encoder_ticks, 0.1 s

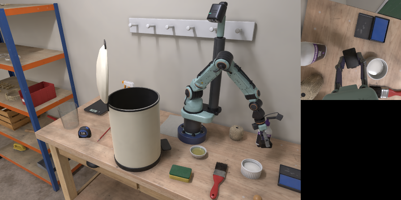R joints -51 36 44 125 22 4 141, 27 382 111, -1 36 -93, 89 44 16, 34. Camera 1059 380 806, -76 -47 -45, -51 86 -4
1463,2463,2550,3471,2297,2092,3652,34

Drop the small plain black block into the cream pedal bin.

1521,2404,2561,3435,2262,2212,3620,15
